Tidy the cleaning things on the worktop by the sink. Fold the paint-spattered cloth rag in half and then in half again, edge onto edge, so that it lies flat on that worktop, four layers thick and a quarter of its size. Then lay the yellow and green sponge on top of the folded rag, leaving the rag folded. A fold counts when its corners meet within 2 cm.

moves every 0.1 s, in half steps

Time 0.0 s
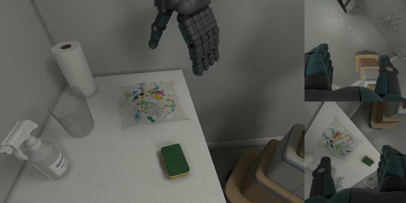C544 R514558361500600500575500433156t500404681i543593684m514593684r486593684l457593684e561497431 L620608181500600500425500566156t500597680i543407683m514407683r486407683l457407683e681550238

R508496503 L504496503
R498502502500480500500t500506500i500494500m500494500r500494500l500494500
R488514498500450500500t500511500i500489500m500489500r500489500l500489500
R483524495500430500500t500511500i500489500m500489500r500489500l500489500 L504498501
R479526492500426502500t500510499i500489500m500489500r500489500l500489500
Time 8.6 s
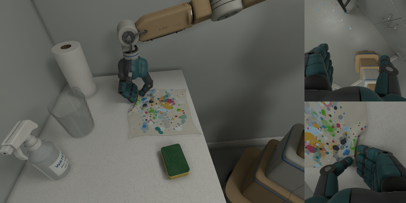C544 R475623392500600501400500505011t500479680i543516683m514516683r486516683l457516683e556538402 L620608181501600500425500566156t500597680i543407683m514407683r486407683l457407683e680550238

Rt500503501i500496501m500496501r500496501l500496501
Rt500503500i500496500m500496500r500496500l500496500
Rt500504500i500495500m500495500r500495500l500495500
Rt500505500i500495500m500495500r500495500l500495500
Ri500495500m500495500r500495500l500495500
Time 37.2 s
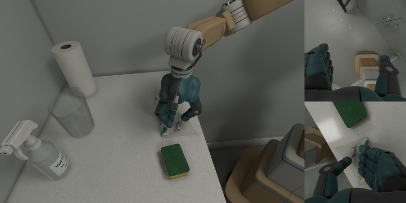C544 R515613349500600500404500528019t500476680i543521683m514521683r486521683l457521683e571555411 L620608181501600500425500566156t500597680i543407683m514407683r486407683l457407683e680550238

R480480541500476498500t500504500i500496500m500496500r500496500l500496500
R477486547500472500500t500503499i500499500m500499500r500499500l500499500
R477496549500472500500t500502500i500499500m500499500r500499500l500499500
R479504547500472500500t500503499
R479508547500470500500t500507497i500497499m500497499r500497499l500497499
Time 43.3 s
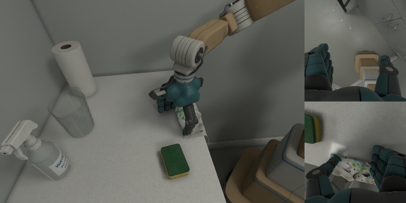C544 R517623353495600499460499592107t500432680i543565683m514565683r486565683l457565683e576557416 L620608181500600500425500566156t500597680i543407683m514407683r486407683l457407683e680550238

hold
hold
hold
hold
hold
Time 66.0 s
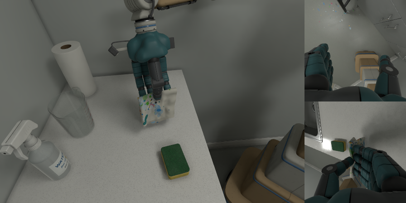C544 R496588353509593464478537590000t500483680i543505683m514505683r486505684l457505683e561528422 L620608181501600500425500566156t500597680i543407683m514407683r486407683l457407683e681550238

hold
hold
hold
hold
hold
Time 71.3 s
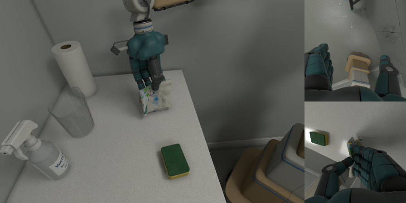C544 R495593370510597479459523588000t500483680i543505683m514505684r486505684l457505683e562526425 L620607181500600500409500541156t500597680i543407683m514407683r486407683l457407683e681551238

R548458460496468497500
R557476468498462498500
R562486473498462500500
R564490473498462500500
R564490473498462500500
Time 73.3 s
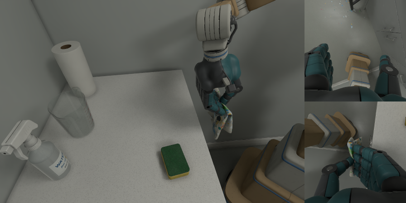C544 R550602352525597501403525496000t500483680i543505684m514505684r486505684l457505683e575550423 L620607181500600500409500541156t500597680i543407683m514407683r486407683l457407683e681551238

R508536503
hold
hold
hold
hold
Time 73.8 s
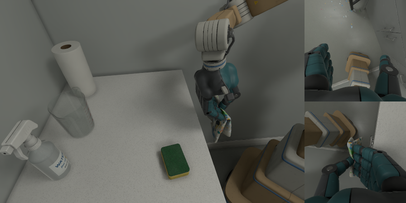C544 R551609352525597501403525495000t500483680i543505684m514505684r486505684l457505683e578554422 L620607181500600500409500541156t500597680i543407683m514407683r486407683l457407683e681551238

hold
hold
hold
hold
hold
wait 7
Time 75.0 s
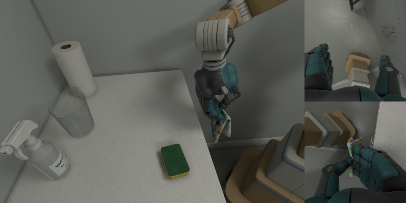C544 R550609352525597501403525495000t500483680i543505684m514505684r486505684l457505683e578554422 L620607181500600500409500541156t500597680i543407683m514407683r486407683l457407683e681551238

R480506500
R458516498
R448520497
R447518499
R447516499499500504500
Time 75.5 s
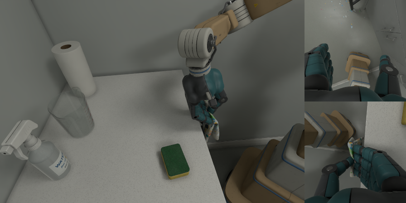C544 R540614352526597501404526495000t500483680i543505684m514505684r486505684l457505683e575556416 L620607181500600500409500541156t500597680i543407683m514407683r486407683l457407683e681551238

R447512499
R446510496499500506500
R444506496
R443504498501500506500
R442502498501500506500
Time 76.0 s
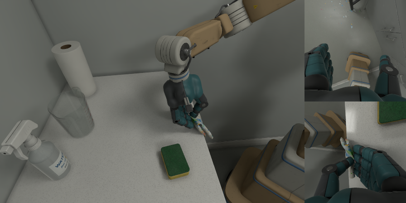C544 R524618351523597501403523494000t500483680i543505684m514505684r486505684l457505683e570555408 L620607181500600500409500541156t500597680i543407683m514407683r486407683l457407683e681551238

R443500498499500506500
R446498496499500506500
R445498498501500506500
R446498496501500506500
R446498496499500506500
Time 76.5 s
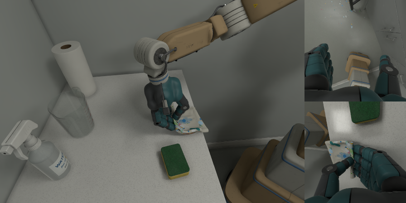C544 R508619350520598501402520494000t500483680i543505684m514505684r486505684l457505683e564552397 L620607181500600500409500541156t500597680i543407683m514407683r486407683l457407683e681551238

R450498497499500506500
R472496499
hold
R504494503
hold
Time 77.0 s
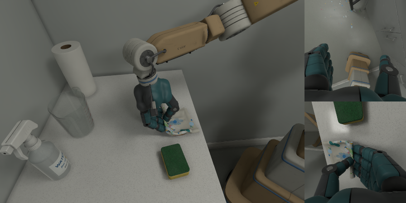C544 R501619349519598501402519494000t500483680i543505684m514505684r486505684l457505683e561550392 L620607181500600500409500541156t500597680i543407683m514407683r486407683l457407683e681551238

hold
hold
R502500498
R500502500t500511496
Rt500505497i500501499m500501499r500501499l500501499
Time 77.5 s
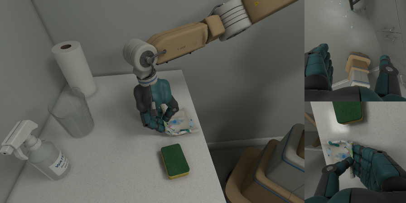C544 R500620349518598501402518494000t500483680i543505684m514505684r486505684l457505683e561550391 L620607181500600500409500541156t500597680i543407683m514407683r486407683l457407683e681551238

Rt500495500i500513500m500513500r500513500l500513500
R504494501t500488501i500513499m500513499r500513499l500513499
Rt500486502i500515500m500516500r500516500l500515500
Rt500489501i500513500m500513500r500513500l500513500
Rt500494500
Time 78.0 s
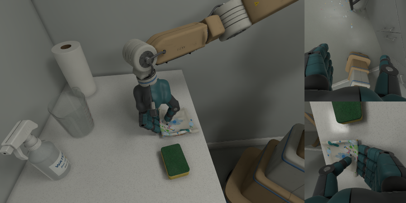C544 R500620350518598501402518494022t500473680i543521683m514521683r486521683l457521683e561550391 L620607181500600500409500541156t500597680i543407683m514407683r486407683l457407683e681551238

Rt500497500
hold
hold
hold
hold
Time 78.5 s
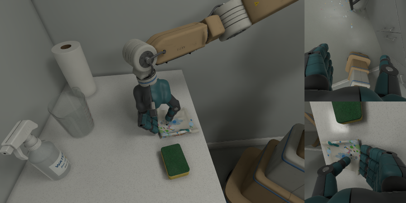C544 R500620350518598501402518494030t500471680i543526683m514526683r486526683l457526683e561550391 L620607181500600500409500541156t500597680i543407683m514407683r486407683l457407683e681551238

R498474500499500504500t500495500i500505500m500505500r500505500l500505500
R495454495501500506500t500497500i500503500m500503500r500503500l500503500
R497446481501498508500t500492500i500508500m500508500r500508500l500508500
R504450464499494508500t500488500i500511500m500511500r500511500l500511500
R511454451498492510500t500483500i500516500m500516500r500516500l500516500
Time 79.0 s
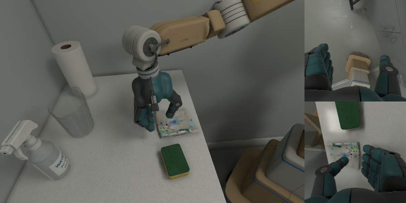C544 R499609344512599501401512491048t500463681i543536683m514536683r486536683l457536683e560548393 L620607181500600500409500541156t500597680i543407683m514407683r486407683l457407683e681551238

R517460438498490510500t500480500i500518500m500518500r500518500l500518500
R523472431498490510500t500479500i500519500m500519500r500519500l500519500
R525486427499490508500i500513500m500513500r500513500l500513500
R529496428499490506500
R529500428499488506500
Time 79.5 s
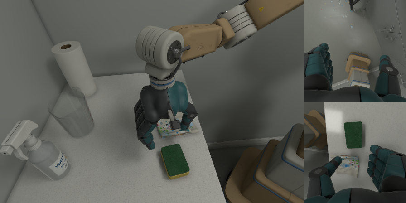C544 R504605325503600500402503482089t500442681i543556684m514556684r486556684l457556684e562553383 L620607181500600500409500541156t500597680i543407683m514407683r486407683l457407683e681551238

R527504430499490506500
R524510435499492506500
R520520445
R516526456
R511516475
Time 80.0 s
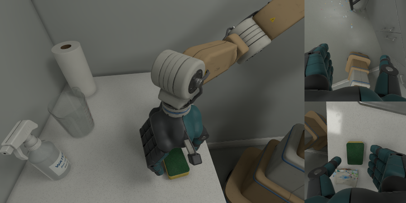C544 R509611310501600500403501477091t500440681i543557684m514557684r486557684l457557684e566558370 L620607181500600500409500541156t500597680i543407683m514407683r486407683l457407683e681551238

R505502493
hold
hold
R504512499
R505528497500498502500
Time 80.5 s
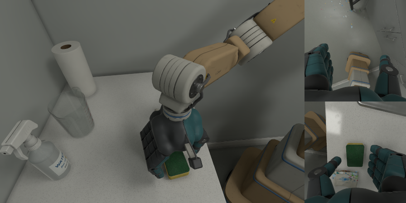C544 R509613309500600500403500477091t500440681i543557683m514557684r486557684l457557683e567559369 L620607181500600500409500541156t500597680i543407683m514407683r486407683l457407683e681551238

R505534497
R504528499
R504524501
R504520503
R504510503
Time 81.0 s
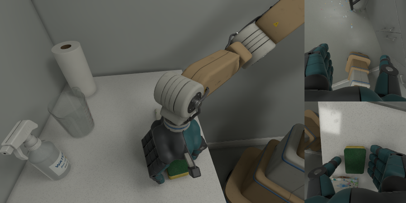C544 R509621309500600500403500476091t500440681i543557683m514557684r486557683l457557683e569561368 L620607181500600500409500541156t500597680i543407683m514407683r486407683l457407683e681551238

R504500501
hold
Rt500502500i500497500m500497500r500497500l500497500
Rt500508500i500492500m500492500r500492500l500492500
Rt500511500i500488500m500488500r500488500l500488500
Rt500511500i500488500m500488500r500488500l500488500
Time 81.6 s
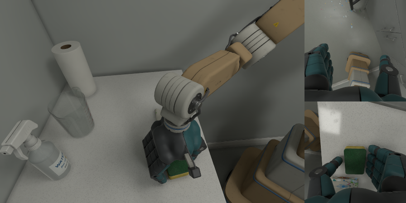C544 R509621309500600500403500476076t500446681i543548684m514548684r486548684l457548684e570561368 L620607181500600500409500541156t500597680i543407683m514407683r486407683l457407683e681551238

Rt500512500i500488500m500488500r500488500l500488500
Rt500512500i500489500m500489500r500489500l500489500
Rt500511500i500495500m500495500r500495500l500495500
Rt500505500i500495500m500495500r500495500l500495500
Rt500506500
Rt500502499i500499500m500499500r500499500l500499500
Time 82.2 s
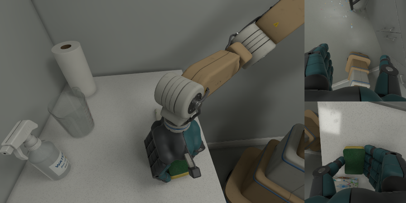C544 R509621309500600500403500476055t500456681i543538684m514538684r486538684l457538684e570561368 L620607181500600500409500541156t500597680i543407683m514407683r486407683l457407683e681551238

Rt500506498i500498499m500498499r500498499l500498499
Rt500509498i500496499m500496499r500496499l500496499
hold
hold
Rt500507499
Ri500497500m500497500r500497500l500497500
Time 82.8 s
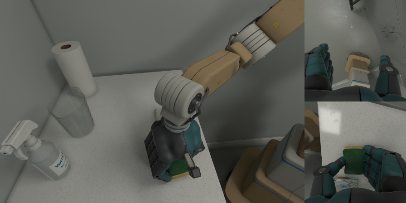C544 R509621309500600500403500476049t500461680i543536683m514536683r486536683l457536683e570561368 L620607181500600500409500541156t500597680i543407683m514407683r486407683l457407683e681551238

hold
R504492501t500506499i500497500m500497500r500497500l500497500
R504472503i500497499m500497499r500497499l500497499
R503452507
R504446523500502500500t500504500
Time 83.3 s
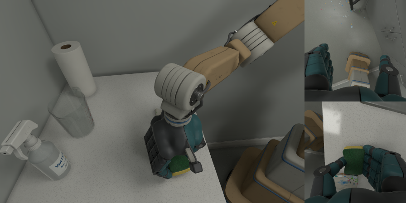C544 R509615310499600500403499476047t500462680i543534683m514534683r486534683l457534683e569560369 L620607181500600500409500541156t500597680i543407683m514407683r486407683l457407683e681551238

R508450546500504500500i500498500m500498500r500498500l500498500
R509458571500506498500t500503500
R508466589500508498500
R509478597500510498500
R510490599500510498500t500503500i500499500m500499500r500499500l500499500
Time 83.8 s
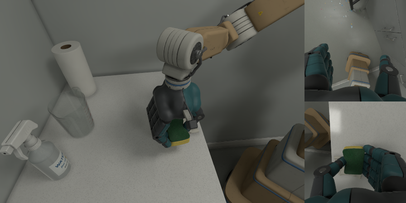C544 R511607331499600500401499483048t500461680i543535683m514535683r486535683l457535683e566557390 L620607181500600500409500541156t500597680i543407683m514407683r486407683l457407683e681551238

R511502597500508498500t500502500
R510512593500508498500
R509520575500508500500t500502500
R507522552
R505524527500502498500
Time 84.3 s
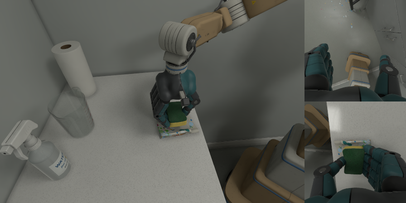C544 R512612350499600499401499489050t500459681i543535684m514535684r486535684l457535684e569552411 L621607181500600500409500541156t500597680i543407683m514407683r486407683l457407683e681551238

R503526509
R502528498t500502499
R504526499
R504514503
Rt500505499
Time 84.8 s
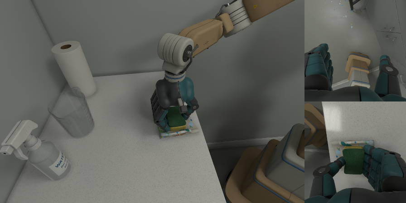C544 R512619350501600500401501489051t500458681i543535684m514535684r486535684l457535684e571555410 L620607181500600500409500541156t500597680i543407683m514407683r486407683l457407683e681551238

Rt500508498i500497499m500497499r500497499l500497499
Rt500509498i500496499m500496499r500496499l500496499
hold
Rt500507499
Ri500498500m500498500r500498500l500498500
R502496498t500504500
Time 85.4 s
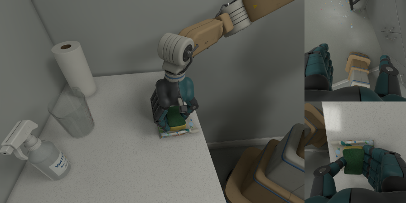C544 R512619351500600500401500489046t500462680i543534683m514534683r486534683l457534683e571555410 L620607181500600500409500541156t500597680i543407683m514407683r486407683l457407683e681551238

Rt500503500i500499500m500499500r500499500l500499500
Rt500502500
Rt500502500
Rt500502500i500499500m500499500r500499500l500499500
Rt500501500i500501500m500501500r500501500l500501500
